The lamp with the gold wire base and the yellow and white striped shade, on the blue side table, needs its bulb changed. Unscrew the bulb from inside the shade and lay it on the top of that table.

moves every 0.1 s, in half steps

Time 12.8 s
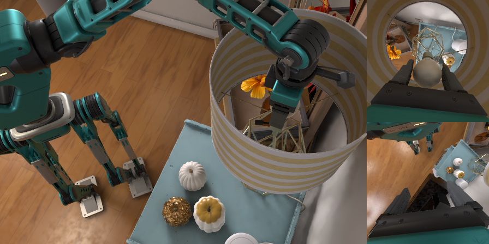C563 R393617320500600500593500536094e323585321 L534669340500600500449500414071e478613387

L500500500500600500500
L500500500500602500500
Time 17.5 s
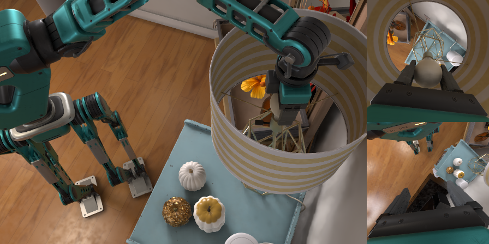C563 R393617320500600500593500536094e323585321 L535668340500600500508500400059e477611385

L500498500500392500500
L500498500500402500500
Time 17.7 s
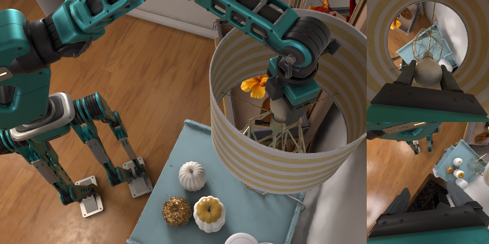C563 R393617320500600500593500536094e323585321 L535668340500600500548500412059e475609384

L500498500502416500500
L500498500502444500500
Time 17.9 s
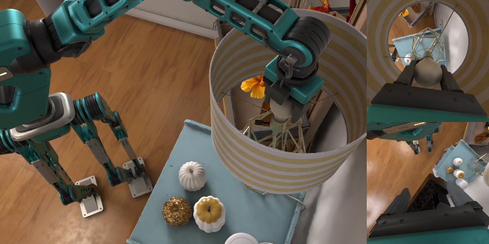C563 R393617320500600500593500536094e323585321 L535668340500600500574500432059e474608382

L500500500500476500500
hold
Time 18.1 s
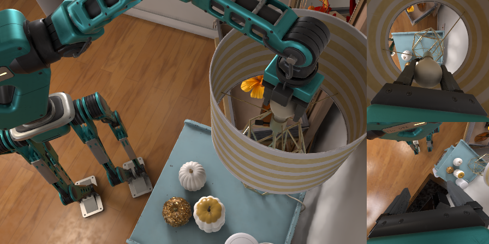C563 R393617320500600500593500536094e323585321 L535668340500600500580500440059e474608382

hold
L500500500500500500511
hold
